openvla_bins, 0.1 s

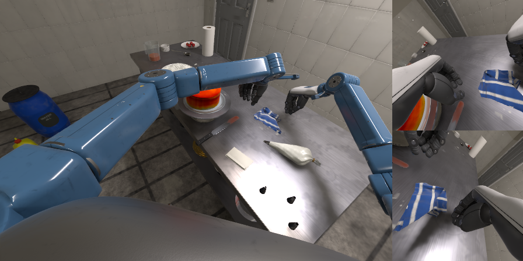R 548 -114 902, 1 66 75, -36 -70 62, 0, tips 20 60 176, 31 74 178, 6 72 178, -17 74 173, -39 76 155. L 313 -169 858, 1 67 74, 0 74 -67, 18, tips 21 -47 177, 30 -86 178, 6 -87 178, -18 -87 173, -39 -90 155. Camera 652, 0 -66 -75

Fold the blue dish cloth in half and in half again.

128 128 128 128 128 128 0 128 128 128 128 128 128 128 128 128 128 128 128 128 128 128 130 130 129 128 124 123 32 128 128 128 128 128 128 128 128 128 128 128 128 128 128 128
